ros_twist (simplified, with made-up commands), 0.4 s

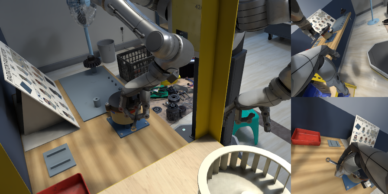R 574 143 105, 18 6 -98, 63 -77 7, 0, tips 18 42 123, 19 60 123, 7 48 73, -11 44 65. L 330 369 52, 0 -1 -100, -47 88 0, 104, tips 9 10 133, 26 -112 134, 7 -112 135, -11 -43 71. Base. Camera 901 583 553, -53 -63 -56, -72 69 -8

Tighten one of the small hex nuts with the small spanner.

right_twist: {linear: {x: 0.006, y: -0.005, z: -0.001}, angular: {x: 0.01, y: -0.02, z: -0.10}}
right_gripper: {position: 0.000}
right_thumb: {thumb_x: 0.000, thumb_y: 0.000, thumb_z: 0.000}
right_index: {index_x: 0.000, index_y: 0.000, index_z: 0.000}
right_middle: {middle_x: 0.000, middle_y: 0.000, middle_z: 0.000}
right_ring: {ring_x: 0.000, ring_y: 0.000, ring_z: 0.000}
left_twist: {linear: {x: 0.000, y: 0.000, z: 0.000}, angular: {x: 0.00, y: 0.00, z: 0.00}}
left_gripper: {position: 0.103}
left_thumb: {thumb_x: 0.000, thumb_y: 0.000, thumb_z: 0.000}
left_index: {index_x: 0.000, index_y: 0.000, index_z: 0.000}
left_middle: {middle_x: 0.000, middle_y: 0.000, middle_z: 0.000}
left_ring: {ring_x: 0.000, ring_y: 0.000, ring_z: 0.000}
cmd_vel: {linear: {x: 0.000, y: 0.000}, angular: {z: 0.000}}
